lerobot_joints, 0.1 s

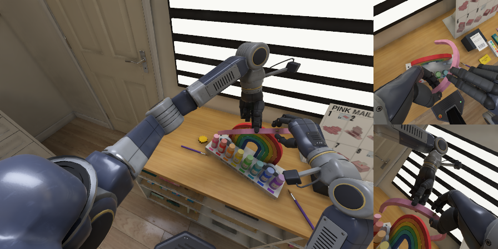R joints 12 17 -8 126 33 -65 -18, 512 -119 303, 64 30 -71, 64 30 71, 21, tips 14 29 124, 24 65 125, 6 65 125, -10 43 56, -22 41 51. L joints -1 82 -48 54 73 -107 54, 507 -57 288, -67 -28 -69, -74 14 66, 10, tips 15 -34 124, 23 -60 125, 7 -58 126, -10 -43 56, -22 -41 51. Torso joints 551. Base. Camera 108 32 653, 64 28 -72, 40 -92 0
{"right_j1.pos": 11.7, "right_j2.pos": 16.9, "right_j3.pos": -7.7, "right_j4.pos": 126.2, "right_j5.pos": 33.3, "right_j6.pos": -65.0, "right_j7.pos": -17.5, "right_grip.pos": 21, "right_thumb_x.pos": 14.3, "right_thumb_y.pos": 29.4, "right_thumb_z.pos": 123.6, "right_index_x.pos": 23.6, "right_index_y.pos": 64.8, "right_index_z.pos": 125.1, "right_middle_x.pos": 6.3, "right_middle_y.pos": 65.1, "right_middle_z.pos": 125.4, "right_ring_x.pos": -10.5, "right_ring_y.pos": 42.6, "right_ring_z.pos": 55.7, "right_little_x.pos": -22.0, "right_little_y.pos": 41.5, "right_little_z.pos": 51.1, "left_j1.pos": -0.6, "left_j2.pos": 82.1, "left_j3.pos": -47.9, "left_j4.pos": 53.8, "left_j5.pos": 73.0, "left_j6.pos": -107.4, "left_j7.pos": 53.9, "left_grip.pos": 10, "left_thumb_x.pos": 15.4, "left_thumb_y.pos": -34.1, "left_thumb_z.pos": 123.7, "left_index_x.pos": 23.1, "left_index_y.pos": -59.5, "left_index_z.pos": 125.3, "left_middle_x.pos": 6.9, "left_middle_y.pos": -58.4, "left_middle_z.pos": 125.5, "left_ring_x.pos": -10.1, "left_ring_y.pos": -43.2, "left_ring_z.pos": 55.9, "left_little_x.pos": -21.8, "left_little_y.pos": -41.4, "left_little_z.pos": 51.1, "t1.pos": 550.8, "forward.pos": 0.0, "left.pos": 0.0, "turn_left.pos": 0.0}

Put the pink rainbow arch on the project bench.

{"right_j1.pos": 11.8, "right_j2.pos": 20.7, "right_j3.pos": -7.3, "right_j4.pos": 130.1, "right_j5.pos": 30.0, "right_j6.pos": -73.0, "right_j7.pos": -11.5, "right_grip.pos": 31, "right_thumb_x.pos": 14.3, "right_thumb_y.pos": 23.4, "right_thumb_z.pos": 123.6, "right_index_x.pos": 23.6, "right_index_y.pos": 69.8, "right_index_z.pos": 125.1, "right_middle_x.pos": 6.3, "right_middle_y.pos": 70.1, "right_middle_z.pos": 125.3, "right_ring_x.pos": -10.5, "right_ring_y.pos": 41.6, "right_ring_z.pos": 58.7, "right_little_x.pos": -21.0, "right_little_y.pos": 38.5, "right_little_z.pos": 54.1, "left_j1.pos": -0.9, "left_j2.pos": 82.9, "left_j3.pos": -48.0, "left_j4.pos": 51.9, "left_j5.pos": 72.7, "left_j6.pos": -107.6, "left_j7.pos": 53.2, "left_grip.pos": 0, "left_thumb_x.pos": 17.4, "left_thumb_y.pos": -57.6, "left_thumb_z.pos": 114.7, "left_index_x.pos": 21.5, "left_index_y.pos": -47.9, "left_index_z.pos": 121.3, "left_middle_x.pos": 5.2, "left_middle_y.pos": -46.4, "left_middle_z.pos": 120.2, "left_ring_x.pos": -10.3, "left_ring_y.pos": -43.5, "left_ring_z.pos": 55.6, "left_little_x.pos": -21.2, "left_little_y.pos": -40.6, "left_little_z.pos": 51.4, "t1.pos": 550.9, "forward.pos": 0.0, "left.pos": 0.0, "turn_left.pos": 0.0}
